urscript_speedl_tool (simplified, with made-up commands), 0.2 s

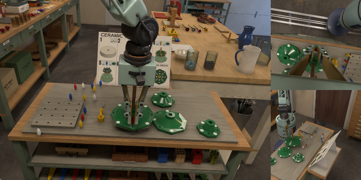R 24 505 623, 0 100 0, -100 0 -1, 13. Camera 613, 3 52 85, 100 -6 0

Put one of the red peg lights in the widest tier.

speedl(in_tool([0.004, -0.004, 0.025, 0.00, 0.00, 0.00]), a=5)
rq_move(242)
